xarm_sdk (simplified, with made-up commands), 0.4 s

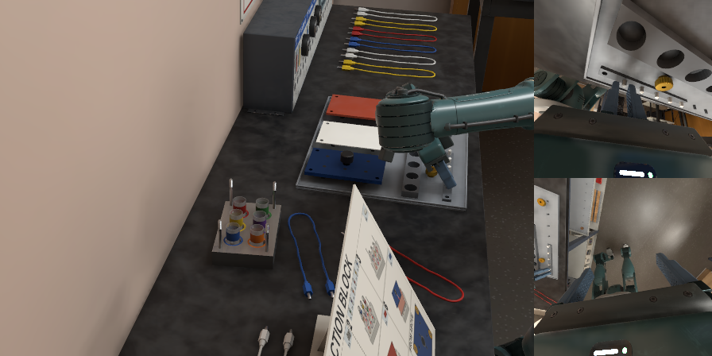R 382 -165 327, 0 0 -100, 0 -100 0, 110. L 290 287 33, -17 -50 -85, 95 -32 0, 15. Base. Camera -882 1143 889, 79 -31 -52, -35 -94 2
right.set_servo_cartesian([382.3, -165.1, 327.1, -180.0, 0.0, 0.0])
right.set_gripper_position(850)
left.set_servo_cartesian([289.8, 287.4, 33.4, 179.8, 32.1, 71.4])
left.set_gripper_position(116)
base.move(0.0, 0.0, 0.0)

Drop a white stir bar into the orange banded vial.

right.set_servo_cartesian([382.1, -165.2, 326.9, -180.0, 0.0, 0.0])
left.set_servo_cartesian([289.4, 286.3, 30.8, 179.8, 32.1, 71.5])
left.set_gripper_position(54)
